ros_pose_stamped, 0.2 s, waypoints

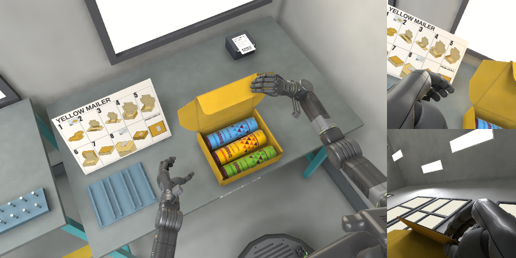R 670 -93 1082, 50 86 -10, -32 29 90, 3, tips 12 36 123, 20 54 123, 4 54 126, -13 52 123, -27 52 109. L 520 284 1042, 38 -78 -50, -90 -44 0, 71, tips 15 -4 124, 21 -89 125, 4 -90 125, -13 -89 122, -27 -92 108. Base. Camera 107 385 2112, 44 -17 -88, -43 -90 -4
right_pose: {position: {x: 0.6696, y: -0.0934, z: 1.0822}, orientation: {x: 0.033, y: 0.740, z: 0.597, w: 0.308}}
right_gripper: {position: 0.0026}
right_thumb: {thumb_x: 0.0119, thumb_y: 0.0364, thumb_z: 0.1230}
right_index: {index_x: 0.0204, index_y: 0.0541, index_z: 0.1232}
right_middle: {middle_x: 0.0042, middle_y: 0.0539, middle_z: 0.1264}
right_ring: {ring_x: -0.0129, ring_y: 0.0520, ring_z: 0.1227}
right_little: {little_x: -0.0274, little_y: 0.0518, little_z: 0.1089}
left_pose: {position: {x: 0.5196, y: 0.2842, z: 1.0416}, orientation: {x: 0.734, y: -0.459, z: 0.424, w: 0.265}}
left_gripper: {position: 0.0708}
left_thumb: {thumb_x: 0.0151, thumb_y: -0.0036, thumb_z: 0.1242}
left_index: {index_x: 0.0213, index_y: -0.0891, index_z: 0.1254}
left_middle: {middle_x: 0.0044, middle_y: -0.0898, middle_z: 0.1249}
left_ring: {ring_x: -0.0126, ring_y: -0.0894, ring_z: 0.1219}
left_little: {little_x: -0.0274, little_y: -0.0916, little_z: 0.1084}
base: {forward: 0.0000, left: 0.0000, turn_left: 0.000}

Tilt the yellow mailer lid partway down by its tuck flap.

right_pose: {position: {x: 0.6699, y: -0.0931, z: 1.0795}, orientation: {x: 0.034, y: 0.743, z: 0.595, w: 0.305}}
right_gripper: {position: 0.0060}
right_thumb: {thumb_x: 0.0119, thumb_y: 0.0334, thumb_z: 0.1230}
right_index: {index_x: 0.0203, index_y: 0.0561, index_z: 0.1232}
right_middle: {middle_x: 0.0042, middle_y: 0.0549, middle_z: 0.1254}
right_ring: {ring_x: -0.0129, ring_y: 0.0540, ring_z: 0.1217}
right_little: {little_x: -0.0275, little_y: 0.0541, little_z: 0.1089}
left_pose: {position: {x: 0.5199, y: 0.2844, z: 1.0414}, orientation: {x: 0.734, y: -0.459, z: 0.424, w: 0.265}}
left_gripper: {position: 0.0706}
left_thumb: {thumb_x: 0.0150, thumb_y: -0.0039, thumb_z: 0.1242}
left_index: {index_x: 0.0212, index_y: -0.0892, index_z: 0.1254}
left_middle: {middle_x: 0.0045, middle_y: -0.0897, middle_z: 0.1249}
left_ring: {ring_x: -0.0125, ring_y: -0.0894, ring_z: 0.1219}
left_little: {little_x: -0.0273, little_y: -0.0915, little_z: 0.1084}
base: {forward: 0.0001, left: 0.0001, turn_left: 0.000}
